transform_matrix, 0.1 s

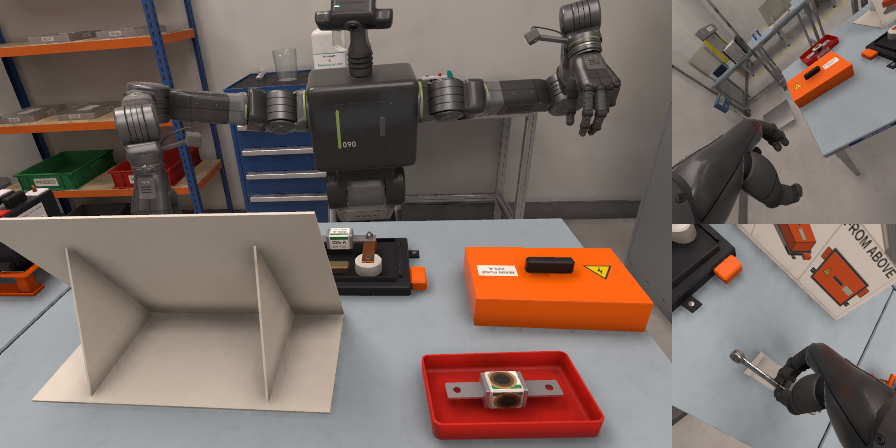R 438 -408 66, -54 4 -84, 84 -6 -54, 0, tips 15 40 124, 23 54 125, 7 54 125, -10 42 56, -22 42 51. L 335 442 193, 0 0 -100, -100 0 0, 58, tips 15 -10 124, 24 -83 125, 7 -83 125, -10 -41 66, -21 -39 59. Base. Camera 1243 -34 467, -89 -5 -46, -1 100 -8
right matrix: 0.070 0.837 -0.543 0.438 0.998 -0.057 0.040 -0.408 0.002 -0.545 -0.839 0.066; gripper: 0.000; thumb: 0.015 0.040 0.124; index: 0.023 0.054 0.125; middle: 0.007 0.054 0.125; ring: -0.010 0.042 0.056; little: -0.022 0.042 0.051
left matrix: 0.003 -1.000 0.000 0.335 -1.000 -0.003 -0.002 0.442 0.002 0.000 -1.000 0.193; gripper: 0.058; thumb: 0.015 -0.010 0.124; index: 0.024 -0.083 0.125; middle: 0.007 -0.083 0.125; ring: -0.010 -0.041 0.066; little: -0.021 -0.039 0.059
base: 0.000 0.000 0.000

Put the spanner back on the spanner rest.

right matrix: 0.072 0.839 -0.540 0.438 0.997 -0.060 0.040 -0.408 0.001 -0.541 -0.841 0.037; thumb: 0.016 0.058 0.116; index: 0.021 0.044 0.121; middle: 0.006 0.044 0.120; ring: -0.011 0.043 0.056; little: -0.021 0.042 0.051
left matrix: 0.003 -1.000 0.000 0.334 -1.000 -0.003 -0.002 0.442 0.002 0.000 -1.000 0.193; gripper: 0.059; thumb: 0.016 -0.010 0.124; index: 0.024 -0.084 0.125
